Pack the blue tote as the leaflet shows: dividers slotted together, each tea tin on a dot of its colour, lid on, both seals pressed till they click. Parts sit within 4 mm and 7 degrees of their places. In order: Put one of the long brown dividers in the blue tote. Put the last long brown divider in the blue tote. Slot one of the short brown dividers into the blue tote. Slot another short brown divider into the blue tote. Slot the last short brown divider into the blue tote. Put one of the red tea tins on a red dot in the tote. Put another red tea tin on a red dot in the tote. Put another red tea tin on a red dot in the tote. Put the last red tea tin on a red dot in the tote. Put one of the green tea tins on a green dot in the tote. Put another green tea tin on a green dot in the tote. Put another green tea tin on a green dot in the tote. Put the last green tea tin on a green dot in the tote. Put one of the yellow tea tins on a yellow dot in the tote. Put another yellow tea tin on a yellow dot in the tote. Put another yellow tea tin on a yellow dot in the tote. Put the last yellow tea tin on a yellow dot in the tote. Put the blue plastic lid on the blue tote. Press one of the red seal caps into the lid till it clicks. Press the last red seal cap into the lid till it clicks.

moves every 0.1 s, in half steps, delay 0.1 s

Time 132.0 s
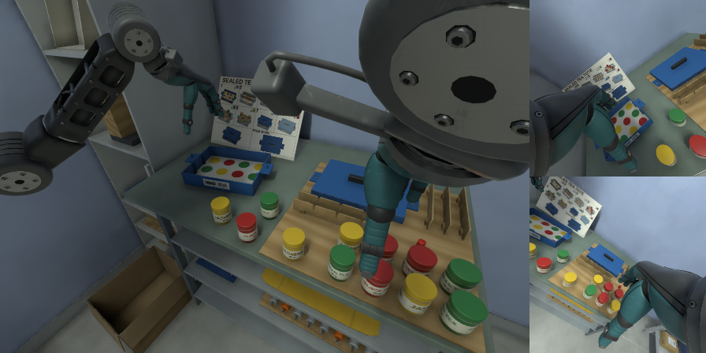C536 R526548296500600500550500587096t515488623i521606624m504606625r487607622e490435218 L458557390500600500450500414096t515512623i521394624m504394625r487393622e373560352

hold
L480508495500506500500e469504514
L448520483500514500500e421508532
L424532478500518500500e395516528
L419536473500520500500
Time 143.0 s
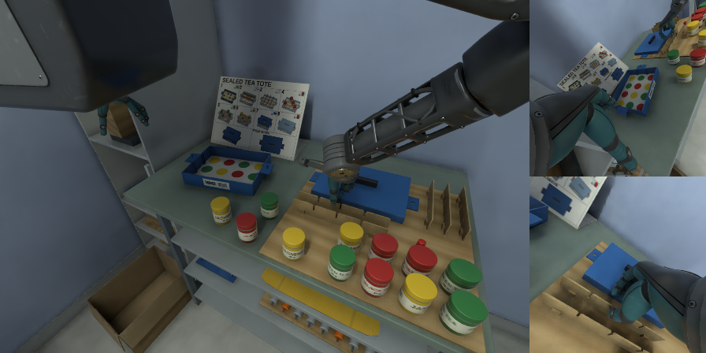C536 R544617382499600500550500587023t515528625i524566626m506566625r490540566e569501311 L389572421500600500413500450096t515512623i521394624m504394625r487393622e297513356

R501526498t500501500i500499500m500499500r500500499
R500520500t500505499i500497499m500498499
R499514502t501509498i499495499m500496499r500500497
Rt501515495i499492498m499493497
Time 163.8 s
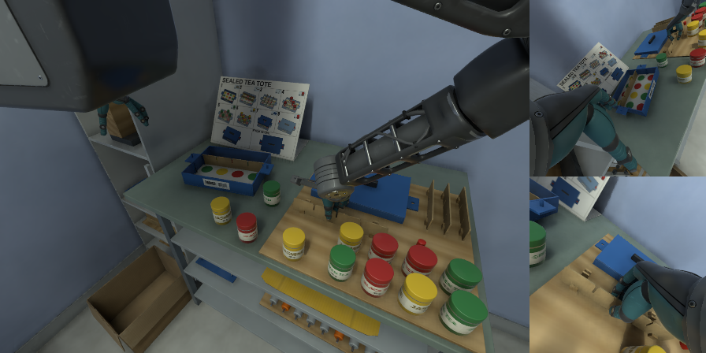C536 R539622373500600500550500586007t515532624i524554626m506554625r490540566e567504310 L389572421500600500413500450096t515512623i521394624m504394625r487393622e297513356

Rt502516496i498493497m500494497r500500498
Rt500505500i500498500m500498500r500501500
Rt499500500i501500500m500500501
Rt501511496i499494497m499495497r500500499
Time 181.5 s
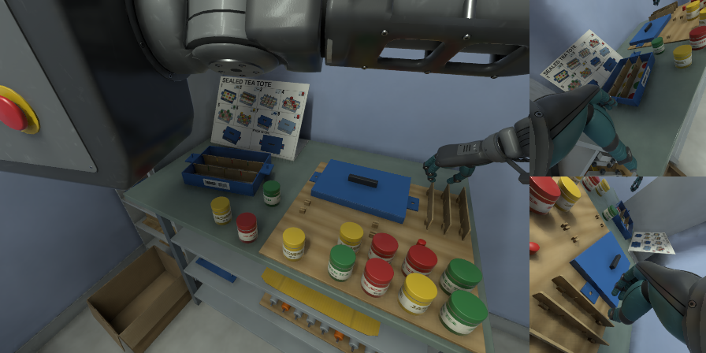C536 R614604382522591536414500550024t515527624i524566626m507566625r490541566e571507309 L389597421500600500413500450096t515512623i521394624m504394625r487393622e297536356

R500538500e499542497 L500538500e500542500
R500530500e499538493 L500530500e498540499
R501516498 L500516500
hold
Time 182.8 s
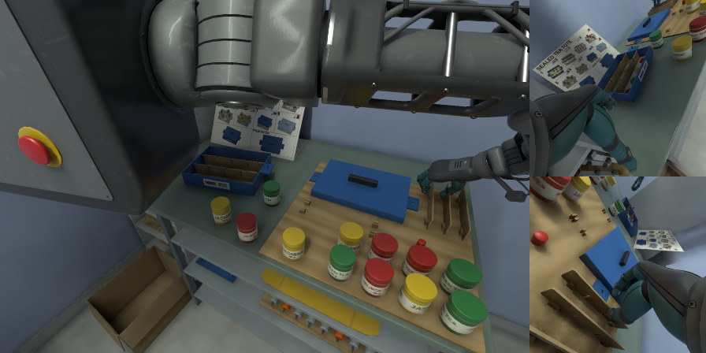C536 R613614382522591537414500550021t515529624i524564625m507565625r490541566e571517310 L389604421500600500413500450096t515512623i521394624m504394625r487393622e297545356

Rr500500501
Rt500496501r500500501
Ri500501500
Ri500501500
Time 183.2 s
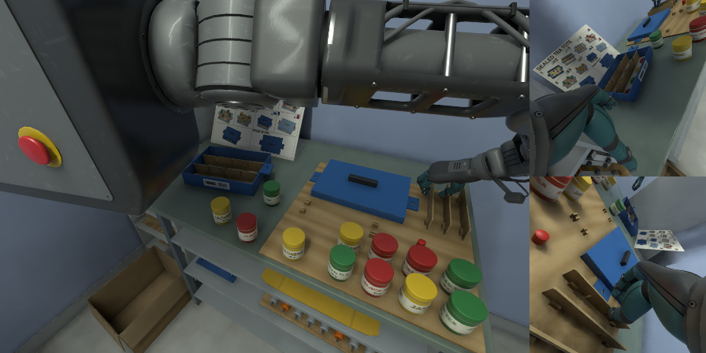C536 R613614382522591536414500550021t515529624i524565625m507564625r490540566e571517310 L389604421500600500413500450096t515512623i521394624m504394625r487393622e297545356

hold
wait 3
R502504501494500504500
R501508503485500508500
R502510505481500511500
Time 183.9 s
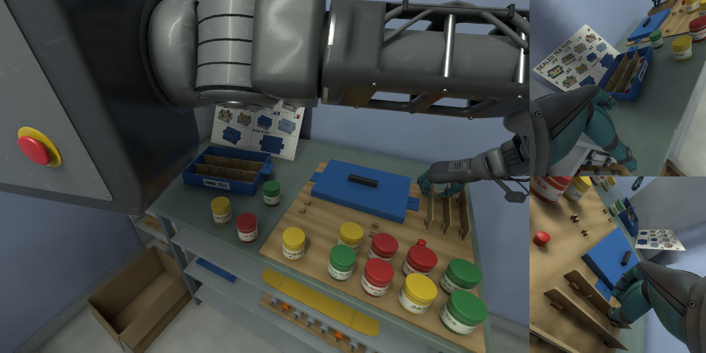C536 R613615382519593532413500550021t515529624i524565625m507564625r490540566e571519312 L389604421500600500413500450096t515512623i521394624m504394625r487393622e297545356

R502510505481500511500
R501510503484500510500
R501510503485500508500t500501500i500499500
R502516501488500505500t500505499i500497499m500498499r500500499
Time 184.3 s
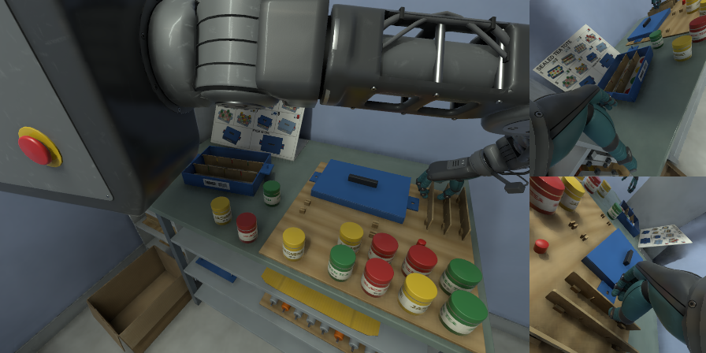C536 R613618382512597520413500550021t515529624i524565625m507564625r490540566e572522319 L389604421500600500413500450096t515512623i521394624m504394625r487393622e297545356

R501520503t499500500i500499500m499500500r500499500
R500520500t500504499i500498499m500498499r500500499
R500516500t501507498i499497499m500497499r500500498
Rt501510498i499496499m500495499r500500497
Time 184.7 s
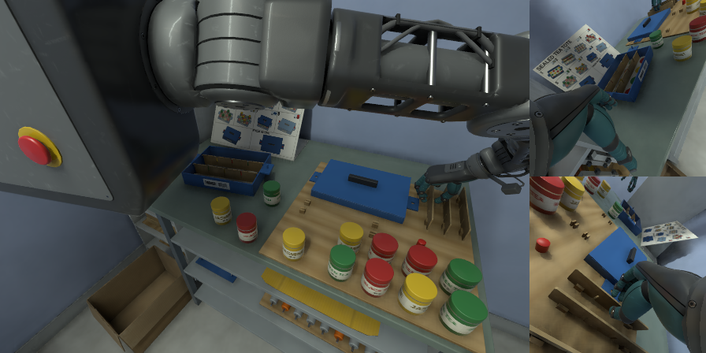C536 R613622382511598518413501550014t515533623i523562624m506562624r490540565e572525323 L389604421500600500413500450096t515512623i521394624m504394625r487393622e297545356

R500502500r500500497
Rt499493502i501503501m500503501r500500502
Rt499492502i501499501m500498501
Rm500498501
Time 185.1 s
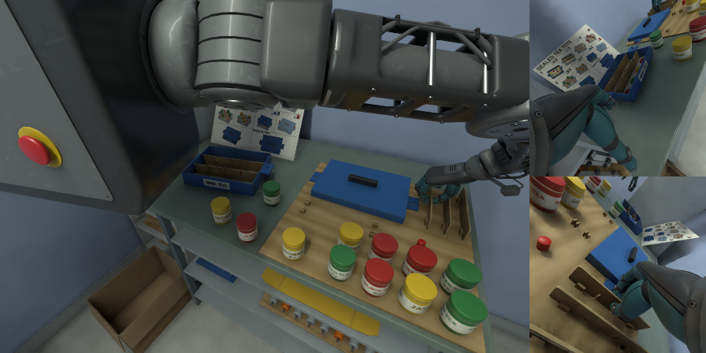C536 R613622382511598518413501550013t515533624i524561625m506561625r490540565e572525323 L389604421500600500413500450096t515512623i521394624m504394625r487393622e297545356

hold
Ri500496500m500496500
Ri500496500m500496500
Ri500496500m500496500
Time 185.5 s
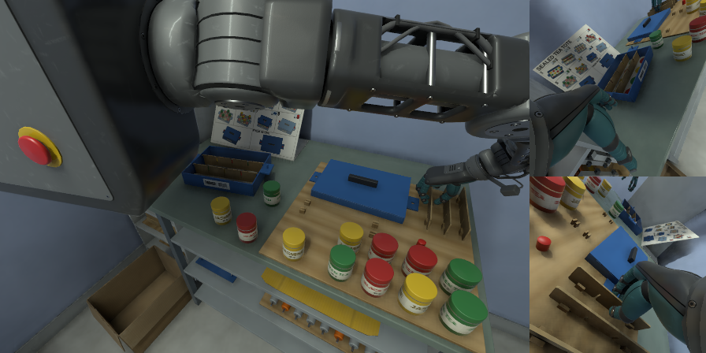C536 R613622382511598518413501550010t515531624i524557625m506556625r490540566e572525323 L389604421500600500413500450096t515512623i521394624m504394625r487393622e297545356

Ri500495500m500496500
Ri500496500m500496500
Rt500503500i499499500m500499500
Rt501514497i498496498m500495498r500500499
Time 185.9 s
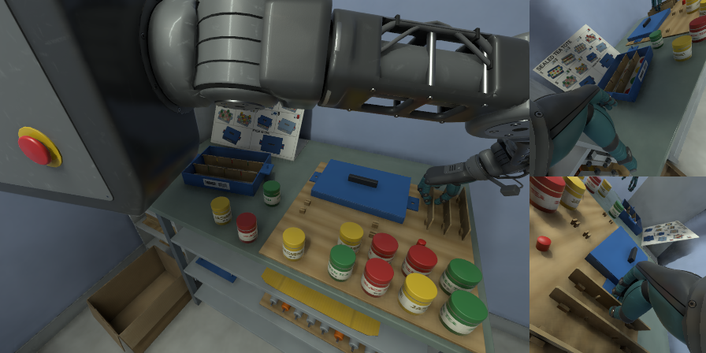C536 R613622382511598518413501550006t515531624i524552625m506551625r490540566e572525323 L389604421500600500413500450096t515512623i521394624m504394625r487393622e297545356

Rt500506500i500498500m500499500r500500501
Rt500502501m500501501
Rt501508497i499496498m499495497r500500499
Rt502521491i497491495m499489494r500500497
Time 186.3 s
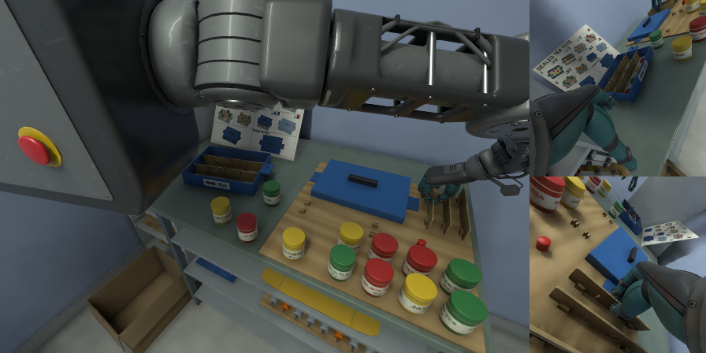C536 R613622382511598518413501550001t515535625i524551626m506552625r490540566e572525323 L389604421500600500413500450096t515512623i521394624m504394625r487393622e297545356

Rt504528486i496487493m499486491
Rr500500497
Ri498486494m498486492r500500497
Rt504526488
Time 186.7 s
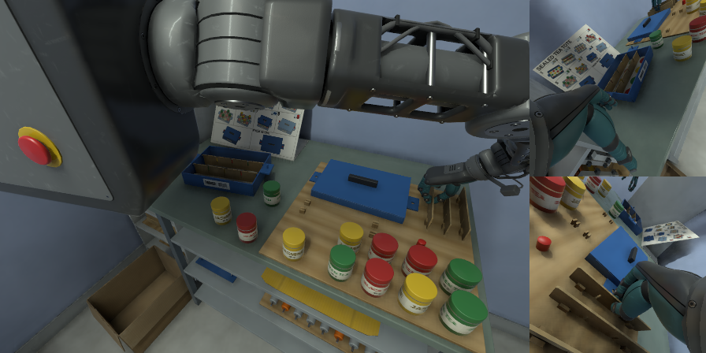C536 R613622382511598518413501550000t514538623i522550624m505550624r490540562e572525323 L389604421500600500413500450096t515512623i521394624m504394625r487393622e297545356

Rr500500497
hold
Ri493488494r500501497
hold
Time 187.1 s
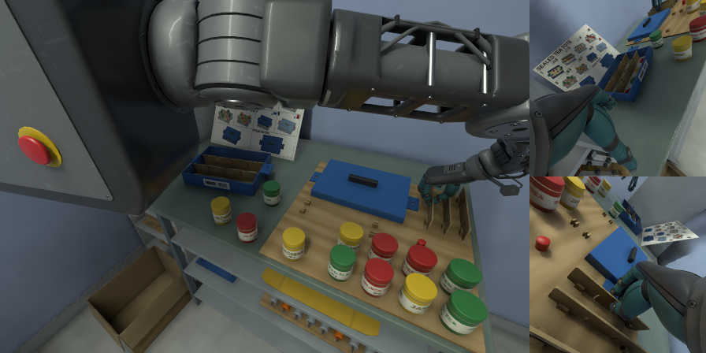C536 R613622383511598518414501550000t516538623i526550625m507550624r490541558e572525323 L389604421500600500413500450096t515512623i521394624m504394625r487393622e297545356

hold
R501500498r500501498
hold
hold
R503486499
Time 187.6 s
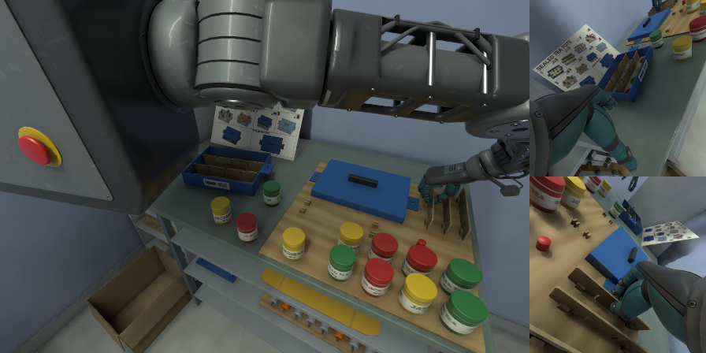C536 R613622382511598518413501550000t516538623i525550625m507550624r490542556e572525323 L389604421500600500413500450096t515512623i521394624m504394625r487393622e297545356

R503470499
R503452499
R500440500
R497430501
